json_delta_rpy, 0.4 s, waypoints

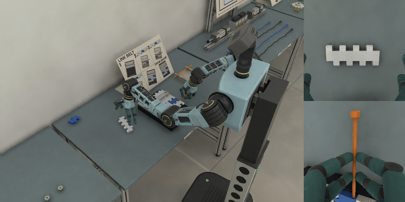R 412 -187 52, 33 -7 -94, -93 13 -34, 2, tips 19 -9 130, 19 9 130, -19 8 130, -19 -10 130. L 608 196 74, 8 19 -98, 92 -38 0, 112, tips 19 79 124, 19 -79 123, -19 -79 123, -19 79 123. Base. Camera -215 1156 1327, 41 -62 -67, -83 -55 0

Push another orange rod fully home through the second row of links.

{"right": {"position": {"x": 4.4, "y": 29.4, "z": 0.7}, "rotation": {"roll": 0.1, "pitch": -0.1, "yaw": 0.0}, "grip": 0.00, "thumb": {"thumb_x": 0.0, "thumb_y": 4.1, "thumb_z": -2.0}, "index": {"index_x": 0.0, "index_y": -5.3, "index_z": -1.6}, "middle": {"middle_x": 0.0, "middle_y": -5.6, "middle_z": -1.7}, "ring": {"ring_x": 0.0, "ring_y": 5.3, "ring_z": -2.3}}, "left": {"position": {"x": -0.1, "y": 0.0, "z": -0.1}, "thumb": {"thumb_x": 0.0, "thumb_y": 0.2, "thumb_z": -0.1}, "index": {"index_x": 0.0, "index_y": -0.3, "index_z": -0.2}, "middle": {"middle_x": 0.0, "middle_y": -0.1, "middle_z": -0.2}, "ring": {"ring_x": 0.0, "ring_y": 0.4, "ring_z": -0.1}}, "base": {"forward": 0.1, "left": 0.0, "turn_left": 0.0}}
